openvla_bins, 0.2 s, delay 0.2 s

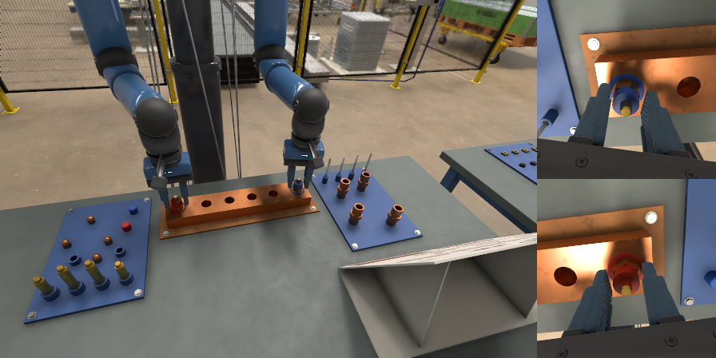R -227 51 656, -5 76 65, -94 17 -28, 34. L 81 9 730, -5 76 65, -100 -3 -4, 34. Base. Camera 539, 5 -76 -65

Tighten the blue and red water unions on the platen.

128 128 128 128 128 128 27 128 128 128 128 128 128 27 128 128 128
